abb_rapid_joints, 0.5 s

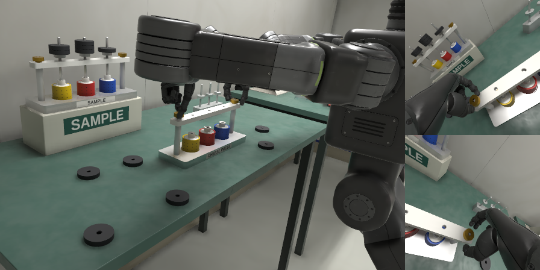R joints 92 40 -90 119 53 -90 91, 466 -132 996, 1 -1 -100, 98 -20 1, 46, tips 15 16 124, 23 77 125, 7 78 125, -10 40 66, -21 39 59. L joints 98 49 -96 121 57 -76 75, 467 162 1002, 0 0 -100, -100 2 0, 4, tips 0 -33 124, 29 -60 126, 7 -45 69, -10 -42 61, -21 -41 55. Torso joints 310. Base. Camera -119 847 1272, 55 -76 -35, -79 -61 9
T_ROB_R: MoveAbsJ [92.0,40.0,-90.4,119.2,52.6,-90.5,90.6], vmax, fine, tool0;
T_ROB_R: g_MoveTo 45.8;
T_ROB_R: Set_thumb [15.1,16.5,124.0];
T_ROB_R: Set_index [23.2,77.1,125.3];
T_ROB_R: Set_middle [6.5,77.5,125.1];
T_ROB_R: Set_ring [-9.8,40.4,66.2];
T_ROB_R: Set_little [-21.4,39.5,59.3];
T_ROB_L: MoveAbsJ [97.8,49.4,-95.8,120.7,57.4,-75.5,75.4], vmax, fine, tool0;
T_ROB_L: g_MoveTo 4.2;
T_ROB_L: Set_thumb [-0.2,-33.0,124.3];
T_ROB_L: Set_index [28.8,-59.5,126.1];
T_ROB_L: Set_middle [6.8,-44.7,69.1];
T_ROB_L: Set_ring [-10.2,-41.9,61.2];
T_ROB_L: Set_little [-21.3,-40.6,55.3];
Set_torso [310.4];
Set_base [0.0,0.0,0.0];

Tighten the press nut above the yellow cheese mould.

T_ROB_R: MoveAbsJ [92.0,40.0,-90.4,119.3,52.6,-90.5,90.7], vmax, fine, tool0;
T_ROB_R: g_MoveTo 45.6;
T_ROB_R: Set_thumb [14.8,16.0,123.8];
T_ROB_R: Set_index [23.2,77.5,125.6];
T_ROB_R: Set_middle [5.9,77.5,124.8];
T_ROB_R: Set_ring [-9.8,40.4,66.3];
T_ROB_R: Set_little [-20.9,39.6,58.8];
T_ROB_L: MoveAbsJ [97.7,49.5,-95.8,120.8,57.4,-75.4,75.4], vmax, fine, tool0;
T_ROB_L: g_MoveTo 17.8;
T_ROB_L: Set_thumb [11.5,-23.7,124.3];
T_ROB_L: Set_index [17.9,-69.4,126.0];
T_ROB_L: Set_middle [6.7,-44.8,68.8];
T_ROB_L: Set_ring [-10.2,-41.9,60.6];
T_ROB_L: Set_little [-21.3,-40.6,55.0];
